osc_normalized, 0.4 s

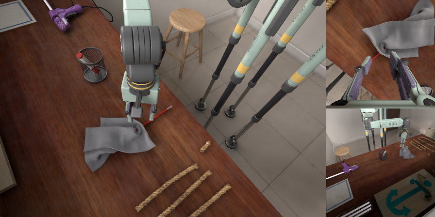R 470 511 829, -1 0 -100, 100 9 -1, 46. Camera 409 791 1312, 0 -54 -84, -98 -16 10

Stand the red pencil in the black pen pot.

[-0.036, -0.025, -0.019, 0.003, -0.002, -0.407, 0.28]
